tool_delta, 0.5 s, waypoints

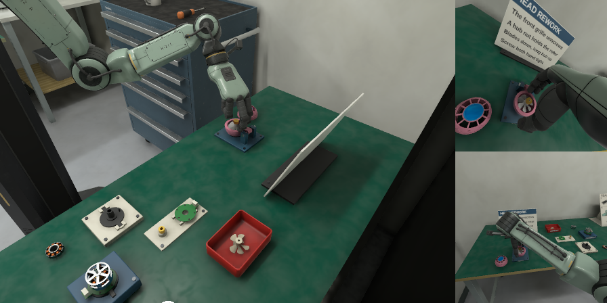R 26 505 738, 0 100 0, 50 0 -87, 72, tips 20 7 148, 30 93 149, 8 103 150, -13 49 79. Base. Camera 569, 0 66 75, 100 -1 0

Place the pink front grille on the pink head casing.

R505499483501500494509t500499500i500514500m500503500r500500501 B500500499
